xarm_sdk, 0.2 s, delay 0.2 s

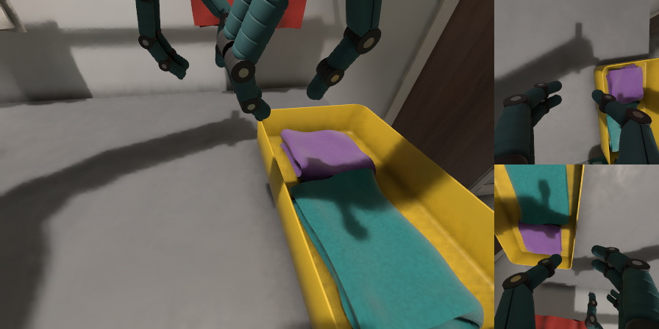R 376 -75 962, 30 0 -95, -17 98 -5, 44, tips 0 -31 146, 12 30 147, -12 30 147. L 524 14 951, 17 -20 -96, -19 -97 17, 44, tips 0 31 145, 12 -30 146, -12 -30 146. Base. Head -8 42. Camera 193 -10 1041, 73 -10 -67, -14 -99 0
right.set_servo_cartesian([376.2, -75.4, 961.9, -176.9, 17.2, -169.5])
right.set_gripper_position(294)
right.move_thumb(0.0, -30.8, 145.5)
right.move_index(11.5, 29.9, 146.7)
right.move_middle(-11.5, 30.1, 146.7)
left.set_servo_cartesian([523.6, 13.7, 951.2, 169.9, -11.7, -8.9])
left.set_gripper_position(298)
left.move_thumb(0.0, 31.4, 145.3)
left.move_index(11.5, -29.7, 146.4)
left.move_middle(-11.5, -30.1, 146.2)
base.move(0.0, 0.0, 0.0)
head.move(-7.9, 42.1)

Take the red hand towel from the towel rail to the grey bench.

right.set_servo_cartesian([374.1, -76.5, 962.4, -177.0, 17.4, -169.5])
right.set_gripper_position(297)
right.move_thumb(0.0, -30.2, 145.5)
right.move_index(11.5, 29.7, 146.6)
right.move_middle(-11.5, 29.7, 146.7)
left.set_servo_cartesian([521.7, 12.5, 952.4, 170.0, -11.8, -9.0])
left.move_thumb(0.0, 31.6, 145.3)
left.move_index(11.5, -29.0, 146.3)
left.move_middle(-11.5, -30.3, 146.2)
base.move(31.9, 28.4, 0.0)
head.move(-8.0, 42.1)
